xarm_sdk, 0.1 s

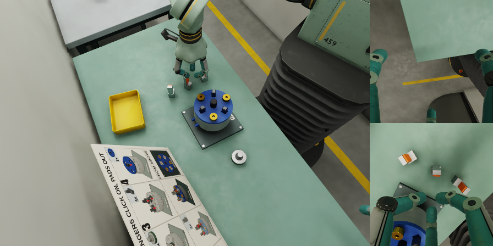R 406 -318 122, 1 0 -100, -94 34 -1, 18, tips 0 -18 145, 14 8 144, -14 8 144. L 487 303 218, 0 0 -100, 0 -100 0, 142, tips 0 82 147, 71 -41 147, -71 -41 147. Base. Camera 731 3 689, -28 -34 -90, -68 73 -6
right.set_servo_cartesian([405.8, -318.2, 121.5, -179.7, 0.1, -110.1])
right.set_gripper_position(107)
right.move_thumb(0.0, -18.0, 145.2)
right.move_index(14.3, 8.1, 144.4)
right.move_middle(-14.0, 8.4, 144.5)
left.set_servo_cartesian([486.7, 303.1, 217.5, -179.9, 0.1, 0.1])
left.set_gripper_position(850)
left.move_thumb(0.0, 82.0, 146.6)
left.move_index(71.1, -41.0, 146.5)
left.move_middle(-71.1, -41.0, 146.5)
base.move(0.0, 0.0, 0.0)

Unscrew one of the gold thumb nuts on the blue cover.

right.set_servo_cartesian([405.9, -278.8, 142.0, -179.7, 0.1, -139.6])
right.set_gripper_position(61)
right.move_thumb(0.0, -16.7, 145.3)
right.move_index(12.6, 7.8, 144.1)
right.move_middle(-12.9, 7.2, 144.2)
left.set_servo_cartesian([486.5, 303.2, 217.5, -179.9, 0.1, 0.1])
base.move(0.1, 0.0, 0.0)
